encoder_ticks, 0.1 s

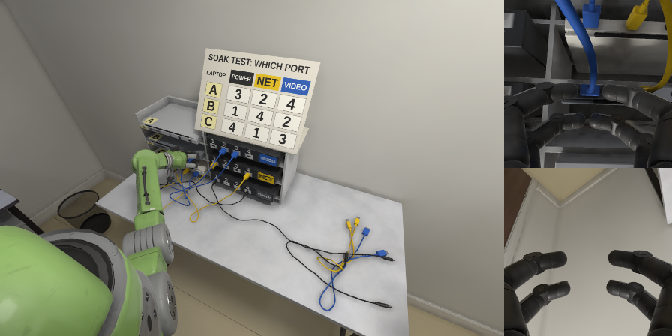R joints 26 -16 81 80 46 -137 -33, 503 -429 1101, 50 -35 -79, 57 82 0, 40, tips 18 -28 131, 18 28 130, -18 28 131, -18 -28 131. L joints 46 27 29 45 65 -71 -124, 677 585 946, 86 0 -51, 0 100 -1, 23, tips 18 21 130, 18 -18 130, -18 -10 130, -18 9 130. Torso joints 686. Base. Head 25 41. Camera 110 36 1540, 68 32 -66, 42 -91 0
2344,1870,2966,2957,2570,492,1672,40,18,-28,131,18,28,130,-18,28,131,-18,-28,131,2568,2356,2373,2557,2788,1242,634,23,18,21,130,18,-18,130,-18,-10,130,-18,9,130,686,0,0,2048,2331,2518

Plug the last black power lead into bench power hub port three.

2345,1869,2966,2958,2570,492,1672,40,18,-28,131,18,28,130,-18,28,131,-18,-28,130,2586,2305,2425,2598,2786,1176,683,20,18,19,130,18,-17,130,-18,-16,130,-18,16,130,686,0,0,2048,2330,2518
